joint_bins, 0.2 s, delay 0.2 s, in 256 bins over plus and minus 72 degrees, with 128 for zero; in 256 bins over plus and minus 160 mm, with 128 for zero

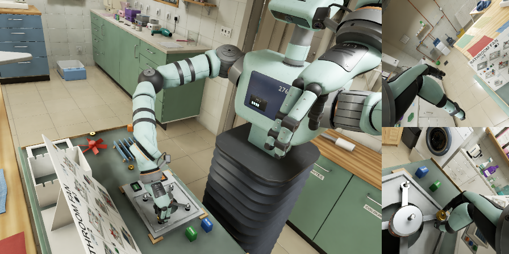R joints 71 36 -85 81 111 -43 -24, 474 -17 902, 0 -1 -100, 12 99 -1, 15, tips 13 20 104, 13 58 105, 6 36 59. L joints 106 74 -62 90 124 -110 76, 511 268 1368, 0 0 -100, -100 0 0, 81, tips 13 10 103, 18 -89 104, 3 -90 105. Torso joints 333. Base. Camera 797 367 1512, -62 -60 -51, -75 65 14

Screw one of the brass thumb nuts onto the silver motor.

128 126 130 124 132 121 121 48 128 128 128 128 128 128 128 128 128 128 128 128 128 128 128 128 255 128 128 128 128 128 128 128 128 128 128 128 128 128
